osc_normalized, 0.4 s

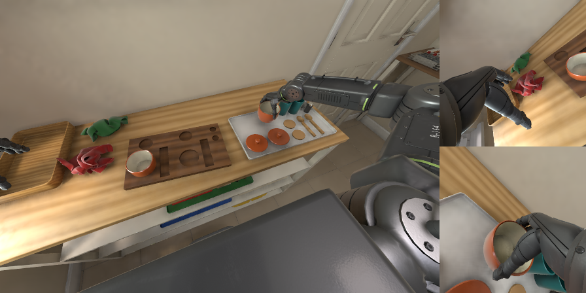R 552 -426 943, 0 0 -100, 100 0 0, 81, tips 13 -17 100, 19 94 102, 3 91 105, -11 88 102, -24 86 87. L 432 369 1111, 0 0 -100, -100 0 0, 81, tips 13 10 103, 18 -89 104, 3 -90 105, -11 -90 102, -24 -88 86. Base. Head -20 55. Camera 121 -25 1416, 54 -20 -82, -34 -94 0

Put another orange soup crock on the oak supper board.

[-0.075, 0.384, 0.054, 0.006, -0.002, -0.001, -0.99, 0.000, 0.000, 0.000, 0.000, 0.000, 0.000, 0.000, 0.000, 0.000, 0.000, 0.000, 0.000, 0.000, 0.000, 0.000, 0.000, 0.000, 0.000, 0.000, 0.000, 0.000, -1.00, 0.000, 0.000, 0.000, 0.000, 0.000, 0.000, 0.000, 0.000, 0.000, 0.000, 0.000, 0.000, 0.000, 0.000, 0.000, 0.000, 0.000, 0.000, 0.000, 0.000]
